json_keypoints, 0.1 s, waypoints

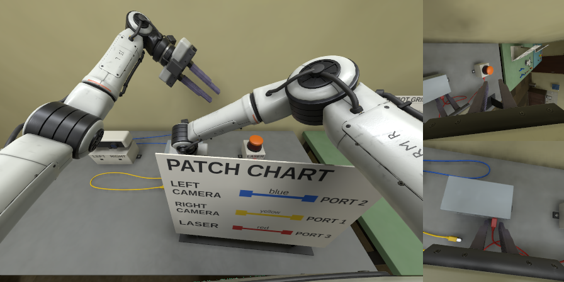R 517 48 48, 34 -2 -94, -7 -100 0, 30. L 600 -39 321, -10 -74 -66, -4 -66 75, 30. Base. Head -4 46. Camera 150 -5 557, 70 -5 -72, -7 -100 0
{"right": {"points": [476.0, 50.2, 160.3, 518.8, 72.7, 47.7, 515.5, 22.9, 47.5]}, "left": {"points": [612.2, 50.2, 400.7, 599.3, -55.3, 339.7, 601.3, -22.2, 302.5]}, "base": [0.0, 0.0, 0.000], "head": [-0.067, 0.799]}

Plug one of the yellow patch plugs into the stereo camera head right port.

{"right": {"points": [455.9, 51.2, 230.3, 498.8, 74.0, 117.7, 495.5, 24.2, 117.5]}, "left": {"points": [611.1, 52.1, 402.8, 597.5, -53.2, 341.7, 599.4, -20.1, 304.5]}, "head": [-0.065, 0.797]}
